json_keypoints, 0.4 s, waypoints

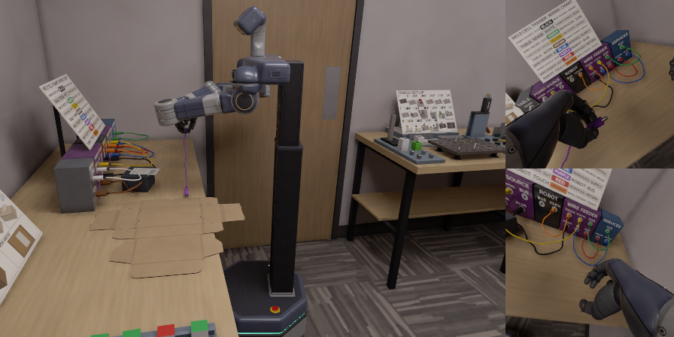R 382 -332 171, 2 21 -98, 100 -8 0, 29, tips 15 25 125, 24 69 125, 6 69 126, -10 40 66, -21 40 59. L 362 -97 215, 9 -18 -98, -99 -7 -8, 10, tips 14 -31 124, 23 -56 125, 6 -57 126, -11 -43 56, -22 -42 51. Base. Camera 95 1637 667, -3 -94 -35, -100 2 2
{"right": {"points": [379.9, -357.3, 288.3, 357.7, -329.8, 171.0, 406.3, -333.8, 171.0], "thumb": [14.9, 25.0, 124.5], "index": [23.6, 68.7, 125.5], "middle": [6.3, 68.8, 125.8], "ring": [-10.2, 40.2, 65.8], "little": [-21.3, 39.6, 59.2]}, "left": {"points": [351.9, -74.4, 332.8, 347.3, -97.5, 214.2, 377.4, -95.5, 216.5], "thumb": [14.4, -31.3, 124.5], "index": [22.9, -56.3, 125.1], "middle": [5.6, -56.8, 126.1], "ring": [-10.5, -42.7, 55.7], "little": [-22.1, -41.7, 50.7]}, "base": [0.0, 0.0, 0.000]}

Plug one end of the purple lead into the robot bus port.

{"right": {"points": [379.6, -356.4, 288.8, 357.3, -329.1, 171.5, 406.1, -333.0, 171.5], "thumb": [15.0, 24.8, 124.5], "index": [23.6, 68.8, 125.4], "middle": [6.3, 68.8, 125.7], "ring": [-10.3, 40.2, 65.2], "little": [-21.3, 39.6, 58.4]}, "left": {"points": [351.9, -73.4, 333.1, 352.4, -96.3, 214.9, 372.3, -94.9, 216.4], "thumb": [16.2, -52.4, 117.4], "index": [21.2, -46.0, 121.1], "middle": [5.6, -46.5, 121.3], "ring": [-10.7, -42.9, 55.5], "little": [-21.6, -41.7, 50.6]}, "base": [32.6, -93.3, -0.053]}
